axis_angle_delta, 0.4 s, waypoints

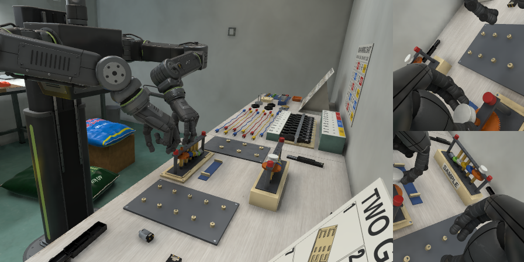R 519 -198 135, -5 9 -99, 87 50 0, 26, tips 12 20 105, 20 59 105, 5 58 105, -8 33 55, -18 33 50. L 504 -59 109, 1 1 -100, -94 33 0, 20, tips 13 -22 104, 20 -54 105, 6 -56 105, -9 -35 47, -18 -35 43. Base. Camera 829 -677 377, -39 86 -33, 90 43 6

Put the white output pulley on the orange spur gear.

right position: 0.0 0.0 0.0; gripper: 2.6; thumb: 0.0 -0.1 0.0; index: 0.0 0.0 0.0; middle: 0.0 0.0 0.0; ring: 0.0 0.1 0.0; little: 0.0 0.0 0.0
left position: -0.1 0.0 -0.5; rotation: -0.85 0.52 -0.03 0.1; gripper: 0.5; thumb: 0.1 -0.8 -0.2; index: -0.1 0.4 -0.1; middle: 0.0 0.3 -0.1; ring: 0.0 0.0 0.0; little: 0.0 0.0 0.0
base: 0.0 0.0 0.0
